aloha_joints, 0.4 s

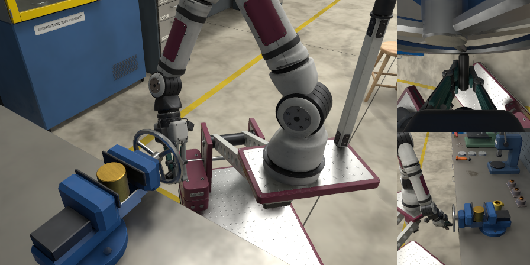R joints 131 28 21 134 32 38 -90, 292 -329 864, 52 3 -85, -65 -64 -41, 16. Torso joints 355. Camera 959 -384 1491, -80 14 -59, 17 98 0
[2.282, 0.481, 0.368, 2.337, 0.556, 0.660, -1.566, 0.14, 0.355]

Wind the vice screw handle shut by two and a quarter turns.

[2.284, 0.194, 0.429, 2.436, 0.599, 0.816, -1.471, 0.00, 0.355]
